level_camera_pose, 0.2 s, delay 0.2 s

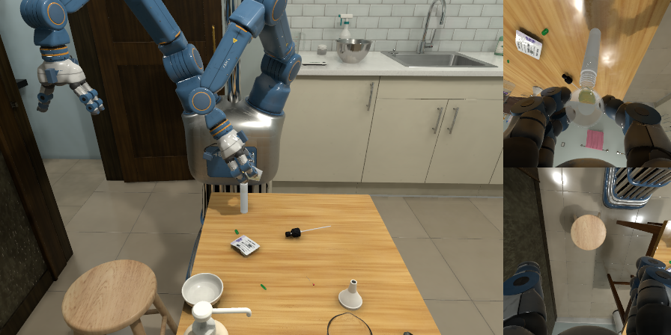R -475 274 846, 0 100 0, 100 0 -3, 115, tips 0 -72 116, 15 70 117, -15 70 117. L -8 440 800, 55 80 -23, 16 17 97, 31, tips 0 27 115, 15 -28 118, -15 -27 118. Camera 579, 0 48 88, 100 0 0
R381568461500600500600500497115t500500500i500500500m500500500 L498610450555580477516517597031t500500500i500500500m500500500

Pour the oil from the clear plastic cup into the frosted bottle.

R381568462 L498610450558578477516517597016t500497499i499504499m500503499
